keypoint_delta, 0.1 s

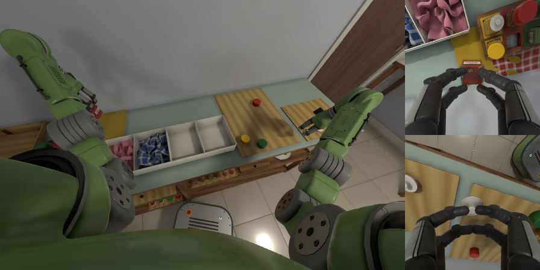R 536 586 409, -13 98 18, -82 0 -57, 8, tips 18 -12 130, 18 12 130, -18 6 127, -18 -6 128. L -532 451 448, -3 100 3, -100 -3 3, 18, tips 19 16 145, 18 -18 145, -18 -17 145, -18 17 145. Base. Head 9 57. Camera 664, 0 84 54, 100 0 0

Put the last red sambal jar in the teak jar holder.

R500500500493500495507500505t500507496i500488493m500494497r500506496 L443494477511500498482500504t499490496i501516494m501514495r501486495 B500500500 E501500
